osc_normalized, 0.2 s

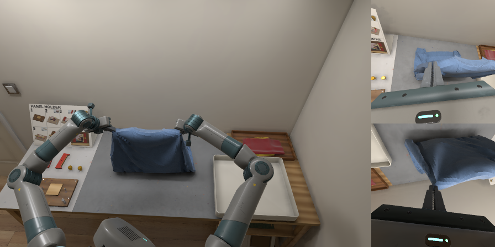R 786 -121 382, 55 24 -80, 7 94 33, 4. L 778 267 380, 55 -23 -80, 10 -94 33, 4. Base. Camera -127 -174 1349, 71 3 -70, 5 -100 2

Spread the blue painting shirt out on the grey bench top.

[-0.096, -0.007, -0.126, 0.004, 0.046, 0.006, 0.94, -0.090, -0.001, -0.128, -0.017, 0.038, 0.001, 0.95, 0.000, 0.000, 0.000]
